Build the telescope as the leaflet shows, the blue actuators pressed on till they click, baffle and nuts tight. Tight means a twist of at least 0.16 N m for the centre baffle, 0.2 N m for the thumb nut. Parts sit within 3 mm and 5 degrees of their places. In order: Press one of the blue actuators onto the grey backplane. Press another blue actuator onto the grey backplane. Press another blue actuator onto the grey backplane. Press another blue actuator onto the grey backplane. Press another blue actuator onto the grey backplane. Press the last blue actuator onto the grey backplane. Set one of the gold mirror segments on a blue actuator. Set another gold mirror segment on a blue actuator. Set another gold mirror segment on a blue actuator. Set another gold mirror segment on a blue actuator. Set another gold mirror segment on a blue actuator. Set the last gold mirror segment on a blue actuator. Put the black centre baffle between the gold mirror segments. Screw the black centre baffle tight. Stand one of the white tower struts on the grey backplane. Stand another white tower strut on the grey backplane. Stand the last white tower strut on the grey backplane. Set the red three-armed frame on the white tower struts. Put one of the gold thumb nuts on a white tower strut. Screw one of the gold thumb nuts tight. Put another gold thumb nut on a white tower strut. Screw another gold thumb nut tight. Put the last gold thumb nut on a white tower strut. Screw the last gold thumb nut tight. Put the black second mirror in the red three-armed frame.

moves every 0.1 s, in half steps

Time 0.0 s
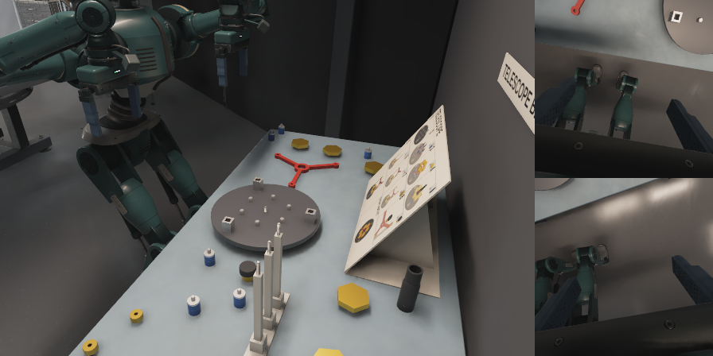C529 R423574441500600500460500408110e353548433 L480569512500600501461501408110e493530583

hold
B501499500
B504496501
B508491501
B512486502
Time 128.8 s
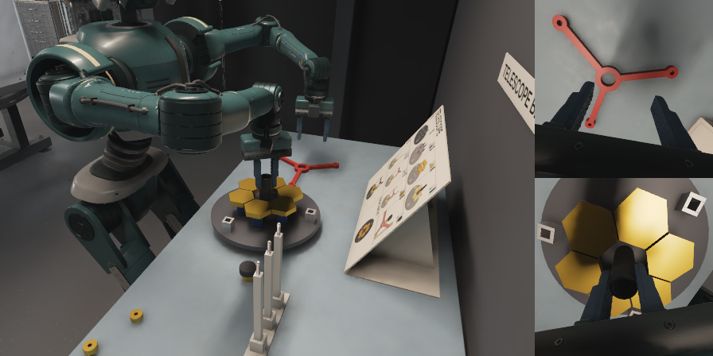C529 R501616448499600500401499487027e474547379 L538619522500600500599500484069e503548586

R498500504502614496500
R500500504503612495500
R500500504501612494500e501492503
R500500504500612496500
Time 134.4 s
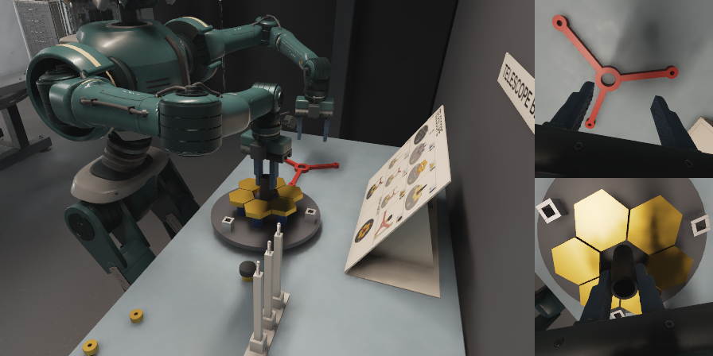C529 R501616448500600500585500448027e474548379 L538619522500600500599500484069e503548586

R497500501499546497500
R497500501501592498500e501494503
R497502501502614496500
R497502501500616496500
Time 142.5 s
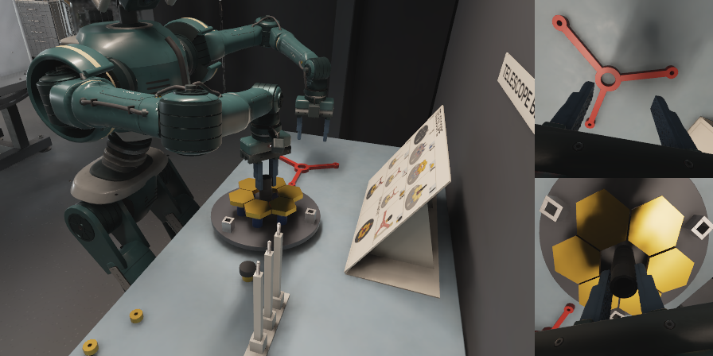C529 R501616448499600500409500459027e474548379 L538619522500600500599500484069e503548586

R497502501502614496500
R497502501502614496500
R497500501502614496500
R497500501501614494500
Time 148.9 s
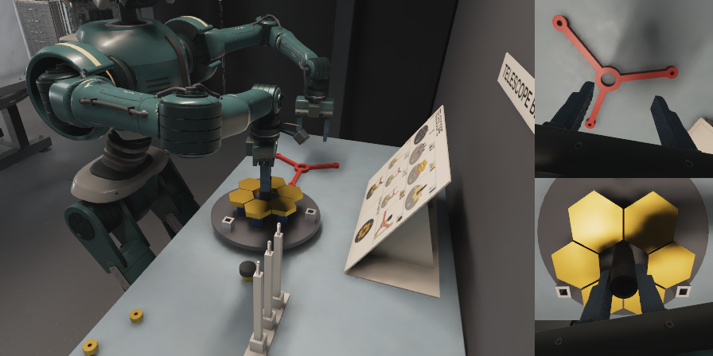C529 R501616448500600501478501402027e474548378 L538619522500600500599500484069e503548586

R497500501499616497500
R497500501501614498500
R497500501501614498500
R497500501501614498500
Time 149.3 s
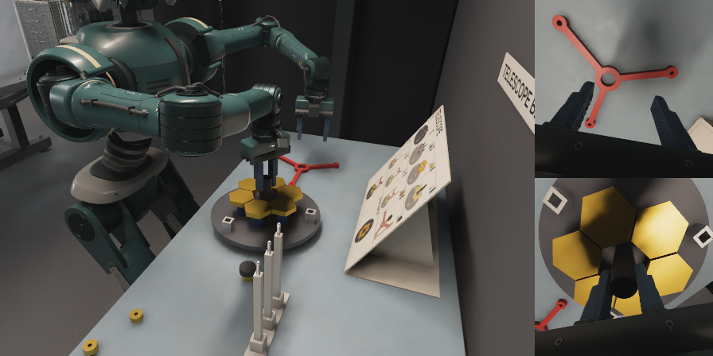C529 R501616448500600500414500449027e474548379 L539618522500600500599500484069e503548586

R497500501502614496500e500494500
R497500501502616496500
R497500501502616496500
R497500501502616496500
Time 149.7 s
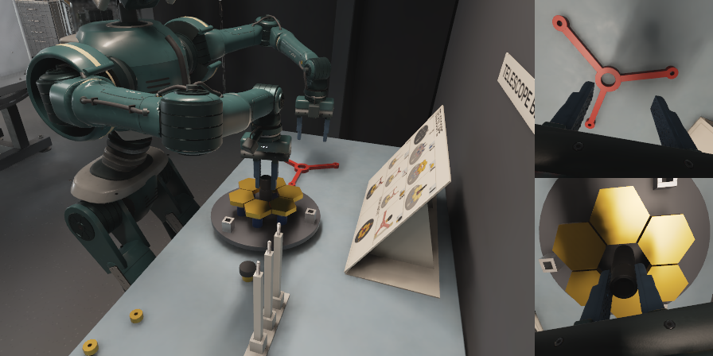C529 R501617448499600500404499529027e474548379 L538619522500600500599500484069e503548586

R497500501501614494500e500498500
R497500501501616494500
R497500501501614494500e498494499
R497500501500616496500
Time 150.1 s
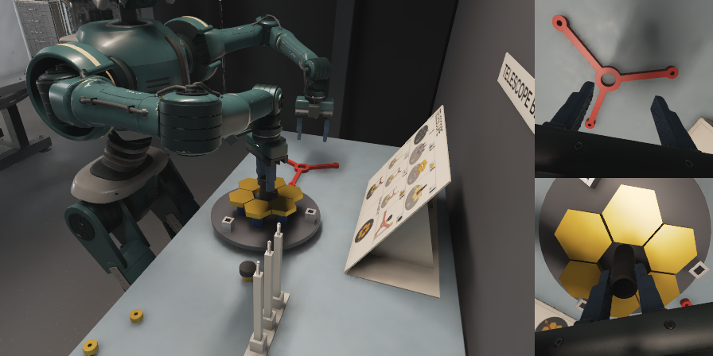C529 R501617448499600501456499590027e474548378 L538619522500600500599500484069e503548586

R497500501500616496500
R497500501500616496500
R497500501499614497500e503496503
R497500501499614497500
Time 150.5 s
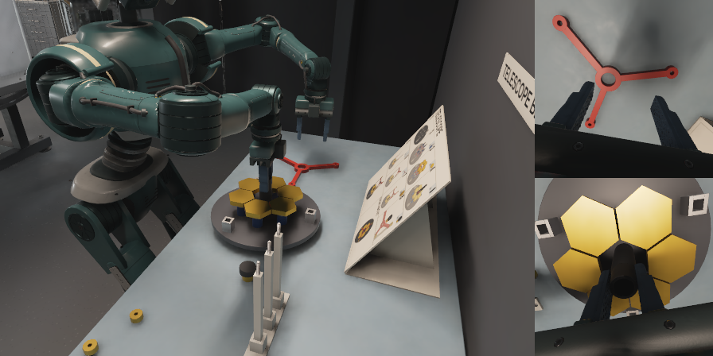C529 R501617448500600501526499597027e474548378 L538618522500600500599500484069e503548586

R497500501501616498500
R497500501501614498500e501496503
R497500501501616498500
R497500501502616496500
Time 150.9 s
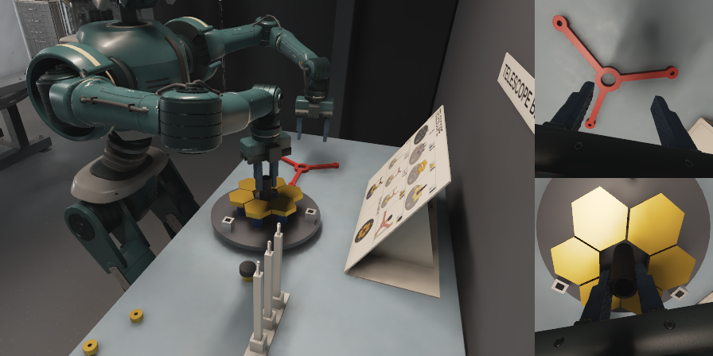C529 R501617448500600500593500537027e474547379 L538619522500600500599500484069e503548586

R497500501502608496510
R497500501502568496500
R499500502501528498500
hold
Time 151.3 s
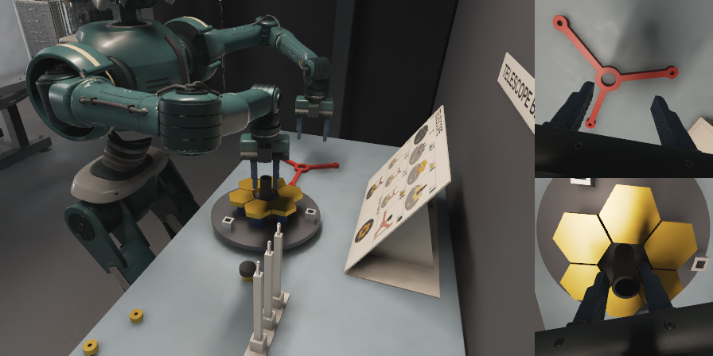C529 R501617448500600500600500497037e474548379 L538618522500600500599500484069e503548586

R500500500500494500500
R500500500500458500500
R500500500500418500500e498494499
R500500500499400502500
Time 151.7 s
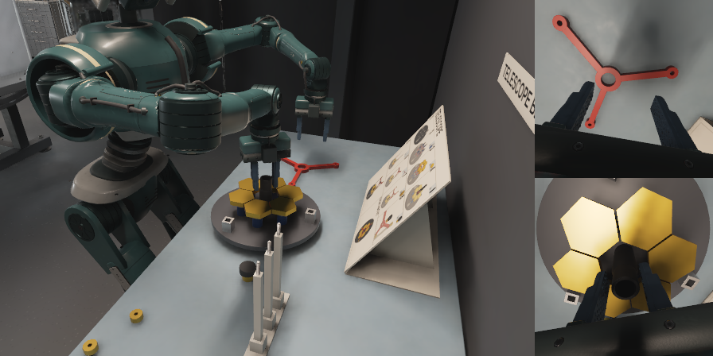C529 R501617448500600500597500525037e474547379 L538619522500600500599500484069e503548586

R500500500497394501500
R500498500497396501500
R500500500499394502500
R500500500499396502500
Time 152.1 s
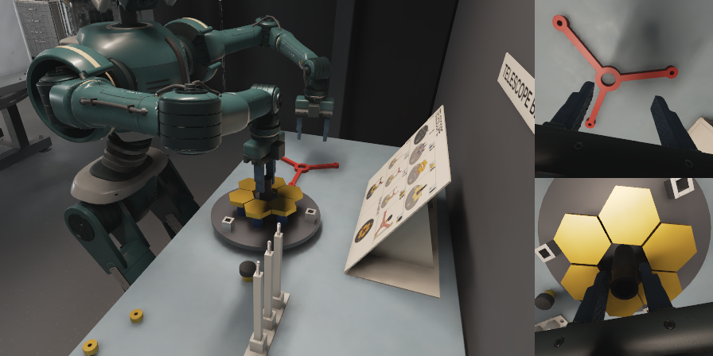C529 R501617448500600500544500590037e474547379 L538618522500600500599500484069e503548586

R500500500499394502500
R500500500497394501500
R500500500497396501500e500494500
R500500500497396501500
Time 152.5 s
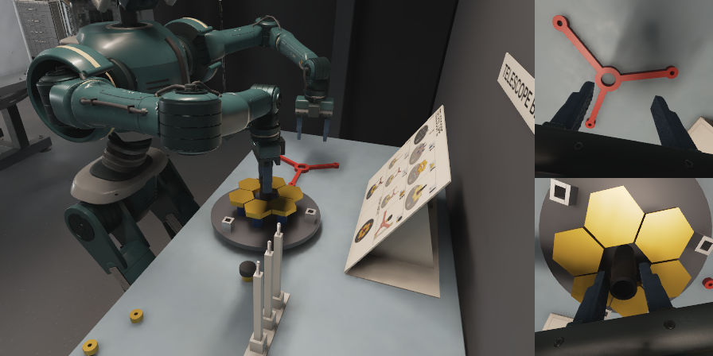C529 R501617448501600500470500595037e474548379 L538619522500600500599500484069e503548586

R500500500499396502500
R500502500498394504500
R500500500498394504500
R500500500499394502500
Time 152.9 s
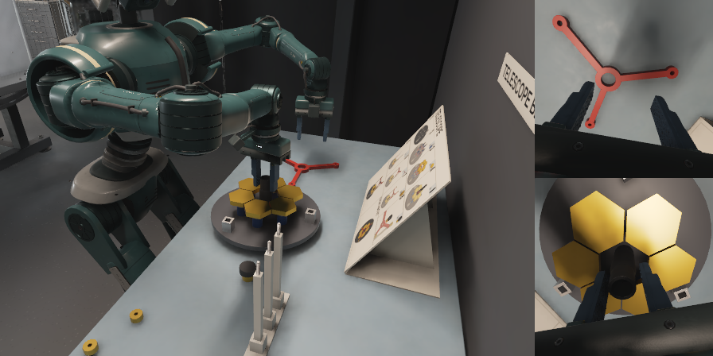C529 R501617448500600500417500556037e474548379 L538619522500600500599500484069e503548586

R500500500499396502500
R500500500497396501500e500492500
R500500500497394501500
R500500500499396502500
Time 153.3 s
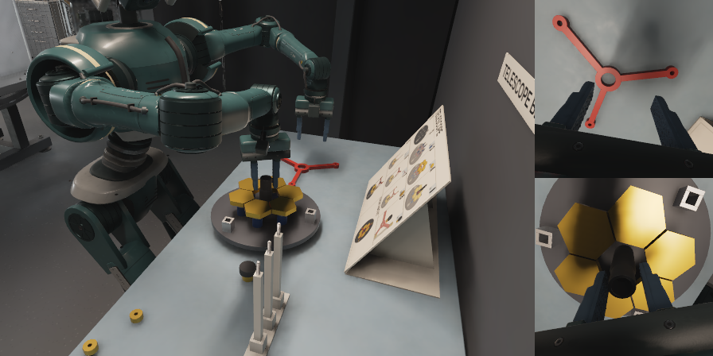C529 R501617448500600500403500475037e474547379 L538619522500600500599500484069e503548586

R500500500499394502500
R500500500499394502500
R500500500497402501500
R500500500499438502500
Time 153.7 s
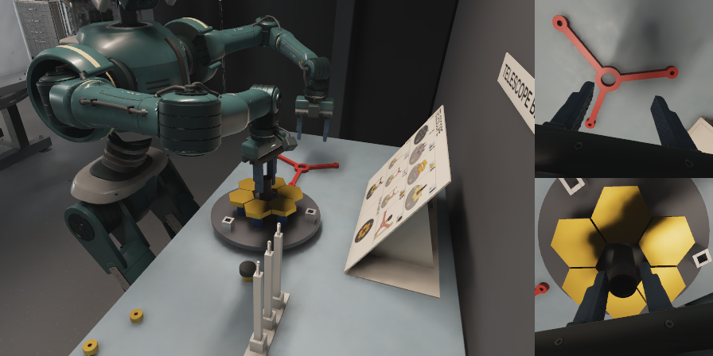C529 R501617448501600500444500417037e474548378 L538619522500600500599500484069e503548586

R500500500499476502500
hold
R500500500500500500463
hold
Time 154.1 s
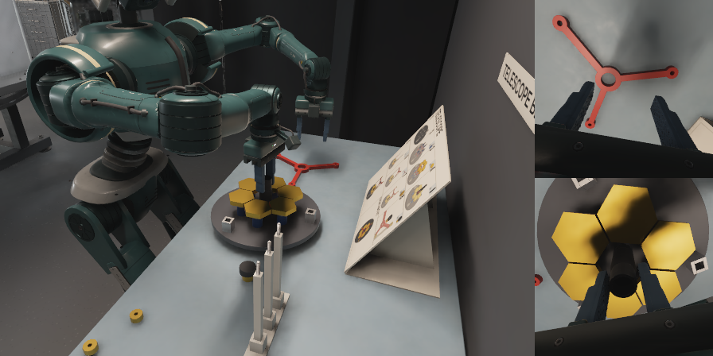C529 R501617448500600500448500415030e474548379 L538619522500600500599500484069e503548586

hold
hold
hold
hold
R500500500500544500500
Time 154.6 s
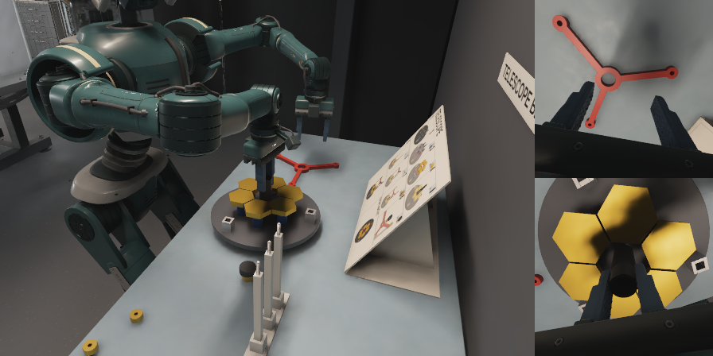C529 R501617448500600500445500416027e474548378 L538619522500600500599500484069e503548586

R500500500501588498500
R500500500501608498500e501492503
R500500500501608498500
R498500499502610496500
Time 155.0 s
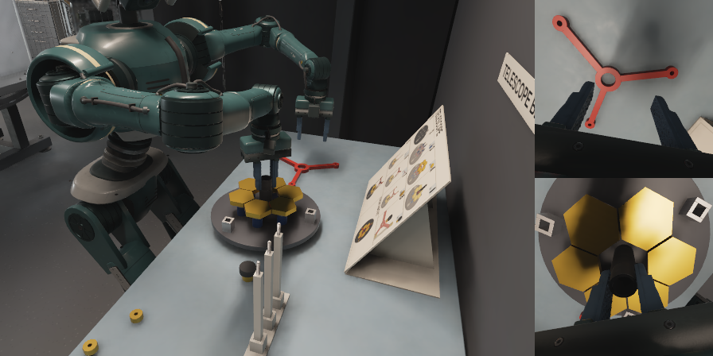C529 R501617449499600500402499479027e474547379 L538619522500600500599500484069e503548586

R498500499502610496500
R498500499502610496500
R498500499503610495500
R496500498503610495500
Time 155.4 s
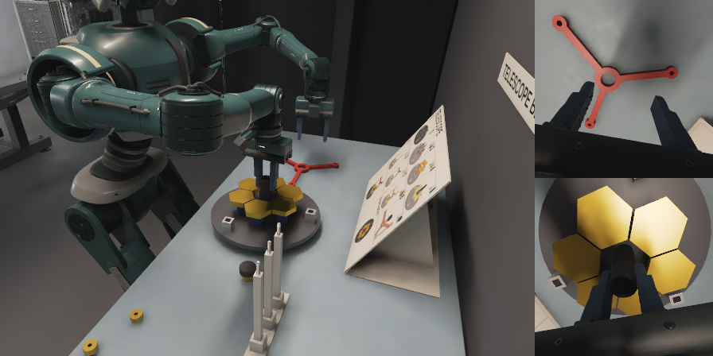C529 R501617449499600500416499555027e475548379 L539619522500600500599500484069e503548586

R496500498501610494500e497492497
R496500498500610496500
R496500500500610496500
R496500500498608495500
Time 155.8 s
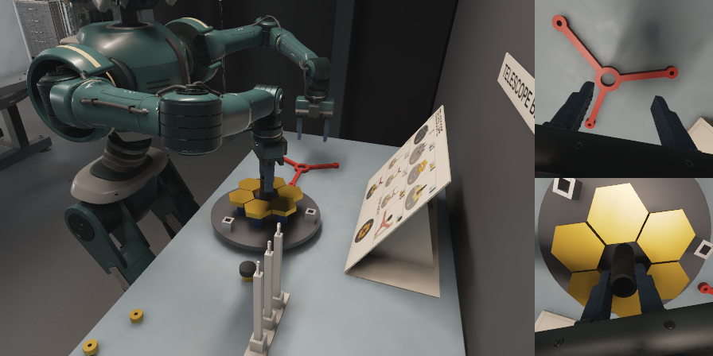C529 R501617448499600501481499598027e474548379 L539619522500600500599500484069e503548586

R496500500498608495500
R496500500499610497500
R496500500499612497500e501494503
R497500501499614497500
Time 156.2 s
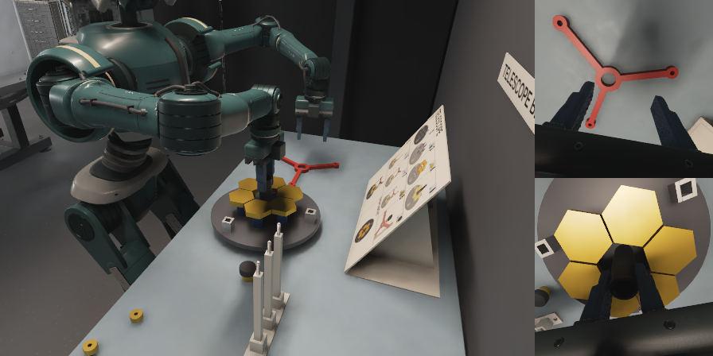C529 R501617449500600501556499583027e474548378 L538619522500600500599500484069e503548586

R500500500499606497500
R500500500500570500500
hold
hold
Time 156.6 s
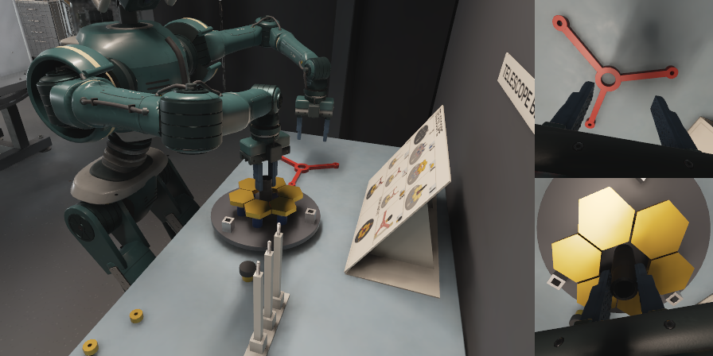C529 R501617449500600500583500556027e474547379 L538619522500600500599500484069e503548586

hold
R499500497500502500515
hold
hold
hold
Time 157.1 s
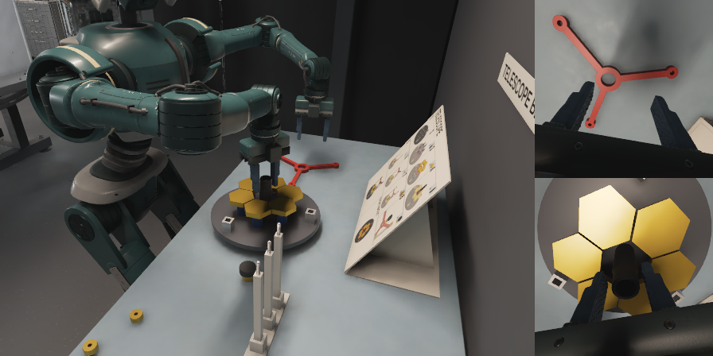C529 R501617448500600500584500555042e474548379 L538619522500600500599500484069e503548586

hold
hold
R500474500
R500446496500494500494
R500436476500478500500
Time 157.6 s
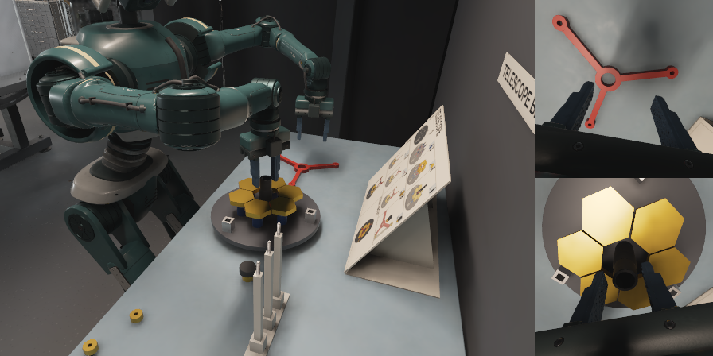C529 R501612448500600500583500556042e473545378 L538619522500600500599500484069e503548586

R499440453500458500500
R499448427499442502500
R498454409499432502500
R498456400499428502500
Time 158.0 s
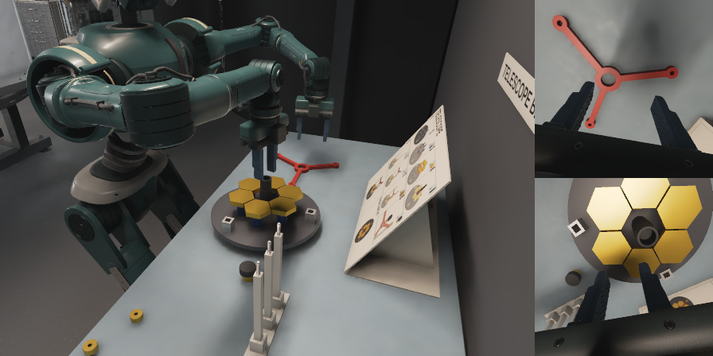C529 R501600434500600500556499583036e464541368 L538619522500600500599500484069e503549586

R497460397499426502500
R498462395497426501500e431494448
R499466396497428503500e436494457
R500468394499426502500
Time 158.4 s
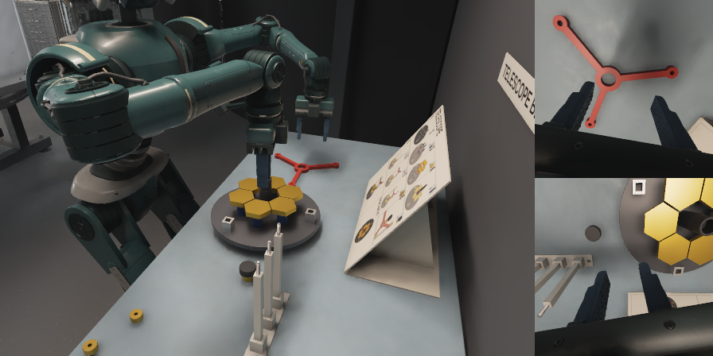C529 R501592412501600500506500600036e449540356 L538618522500600500599500484069e503548586

R500474394499426502500
R498478394499428502500
R498482394497428501500
R498488394497428501500
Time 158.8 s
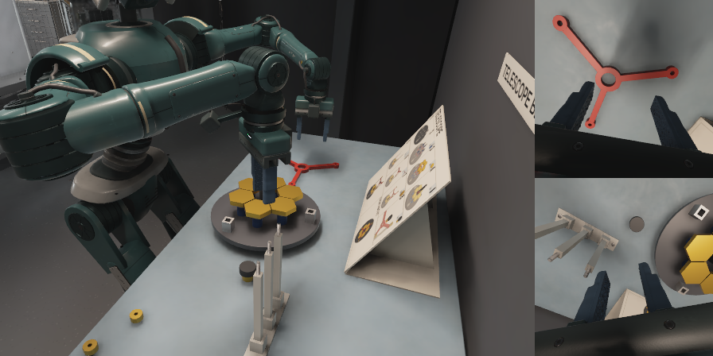C529 R501587390501600501455500589036e436542350 L538619522500600500599500484069e503548586

R496496390498426504500
R494504389499426502500
R491510395499428502500
R488516411499438502500
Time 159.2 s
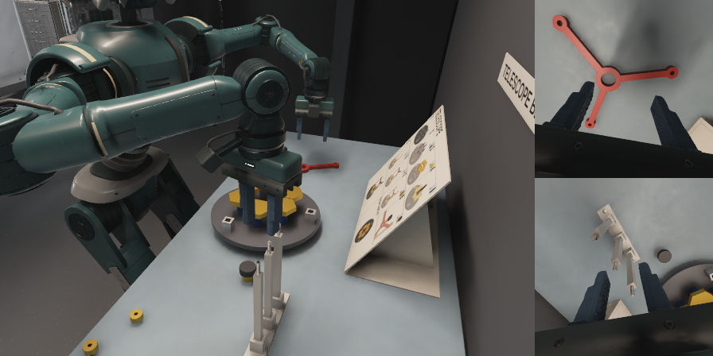C529 R500587367500600501416500555036e427545347 L538619522500600500599500484069e503548586

R491516430499450502500
R496510461498470499500
hold
R500500500
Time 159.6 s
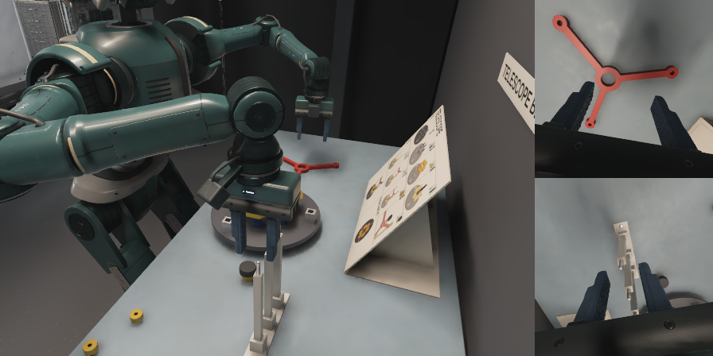C529 R498590357501600500406500534036e424547346 L538619522500600500599500484069e503548586

hold
R500504500
R502526501e500500500
R504550502
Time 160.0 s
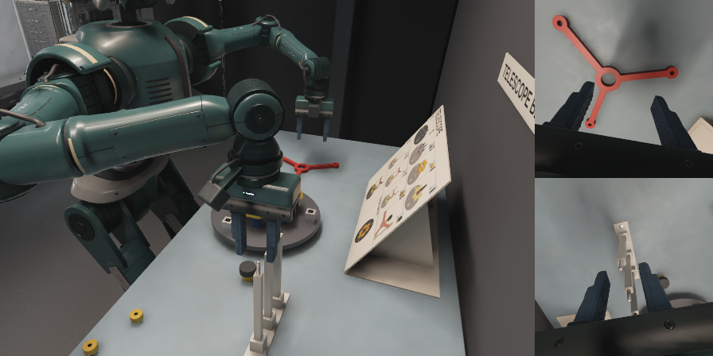C529 R499592357500600500406501534036e424547346 L538619522500600500599500484069e503548586

R504562502
R502564501
R502558501
R502548501
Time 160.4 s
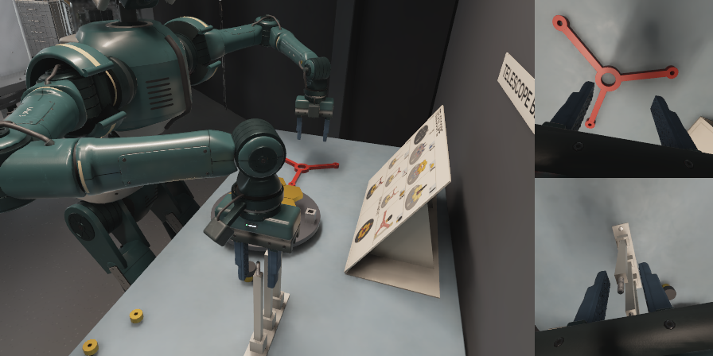C529 R499605358500600500406500534036e424550346 L538619522500600500599500484069e503548586

R500528500500500500500
hold
hold
R500500500500500500464
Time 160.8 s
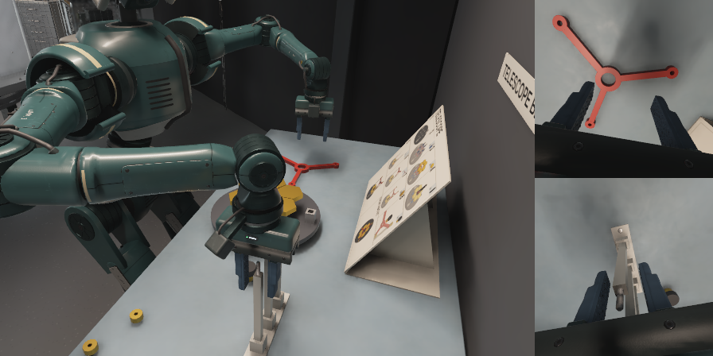C529 R499608358500600500406500534036e424551346 L538619522500600500599500484069e503548586

hold
hold
hold
hold
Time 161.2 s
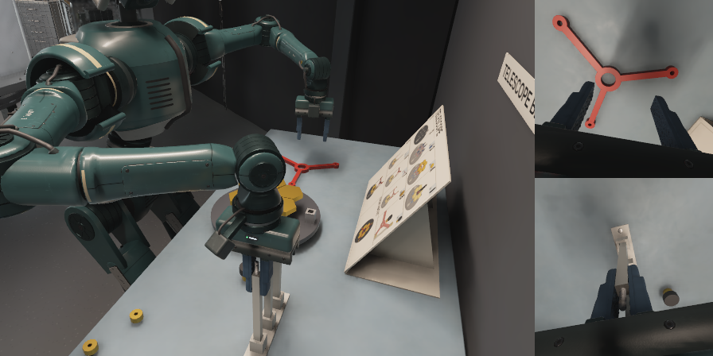C529 R499608357500600500406500534012e424551346 L538619522500600500599500484069e503548586

hold
hold
hold
R499470502
R498442504
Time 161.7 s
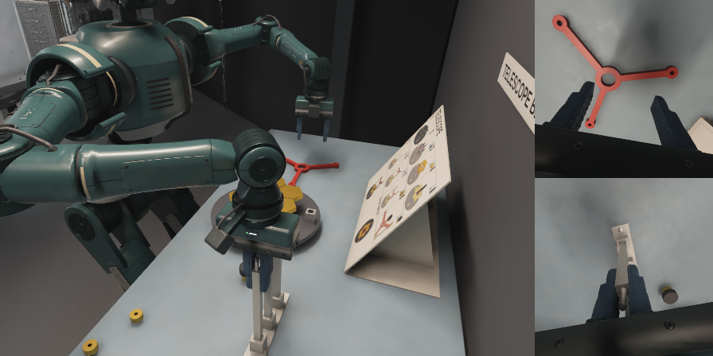C529 R499606358500600500406500534011e424551346 L538619522500600500599500484069e503548586

R485430513
R470440526
R458450553
R455460578
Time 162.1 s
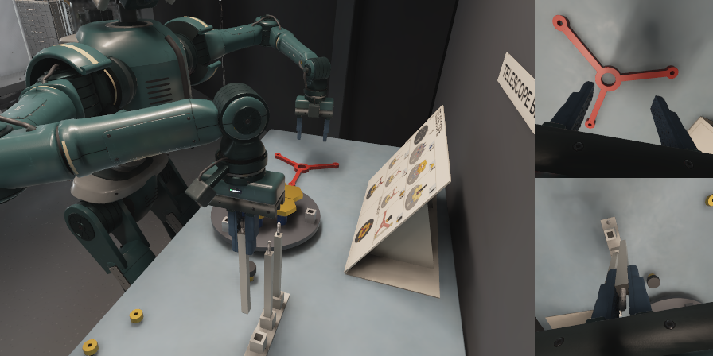C529 R492592366500600499406501534011e420548345 L538619522500600500599500484069e503548586

R462470597e496484500
R470480607e512480503
R478488611502500501500
R482492615
